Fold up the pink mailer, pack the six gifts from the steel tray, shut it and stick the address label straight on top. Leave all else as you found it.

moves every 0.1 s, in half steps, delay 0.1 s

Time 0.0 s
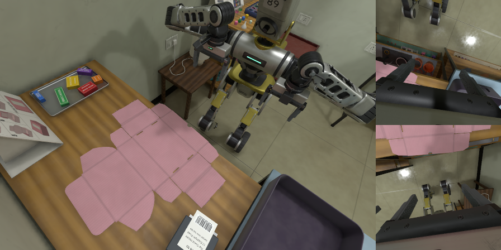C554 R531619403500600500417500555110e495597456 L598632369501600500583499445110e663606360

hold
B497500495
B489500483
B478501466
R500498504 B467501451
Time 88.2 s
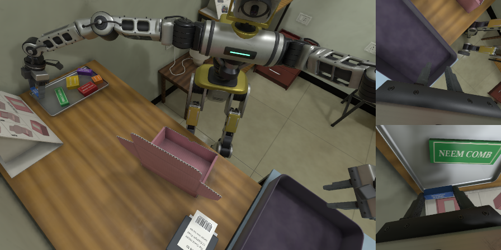C554 R344669399468591474576508436069e429600430 L610621288480597514510488599035e639572350

R510460498e503502548
R534466487e507500566
R552468479500498500500e514498574
R561468473
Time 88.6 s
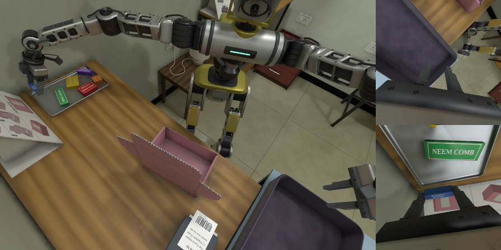C554 R349661397468591475576509436069e430600441 L610621288480597514510488599035e639572350

R583474462500496500500
R603482452498494498500
R615486445498494498500
R619488445498494496500e515502534
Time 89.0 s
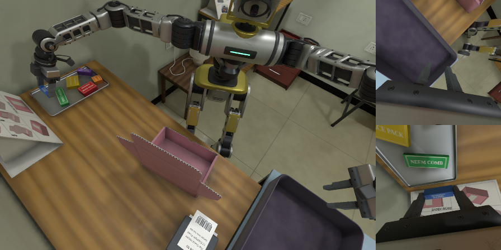C554 R368656389468591473578508438069e434600455 L610621288480597514510488599035e639572350

R621490445e511502524
R619490445498494496500e504504508
R619490445500494496500
R619490445500494496500
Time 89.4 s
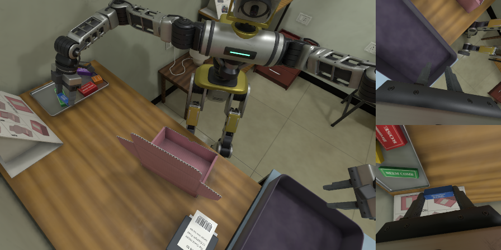C554 R393653378470591471580507440069e437599461 L610621288480597514510488599035e639572350

R619494445500494496500
R619494447498496496500
R619494447498496496500e485502460
R619498447500494498500e481504448
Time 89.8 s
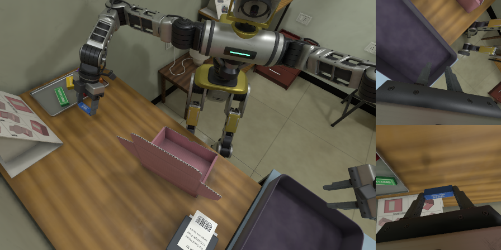C554 R418651367473591469582505443069e435598457 L610621288480597514510488599035e639572350

R617500447500494498500
R617500449500496496500
R617500449498496496500
R617502449498496498500
